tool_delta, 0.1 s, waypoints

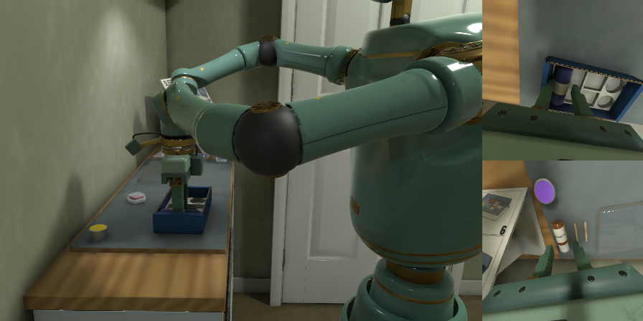R -212 284 1213, -22 95 24, -1 24 -97, 35. L -116 303 725, 0 100 0, 2 0 100, 34. Base. Camera 349, 0 26 96, 100 -1 0

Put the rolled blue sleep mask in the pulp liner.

R503499509501500500496 L500501493500500500497 B500500500
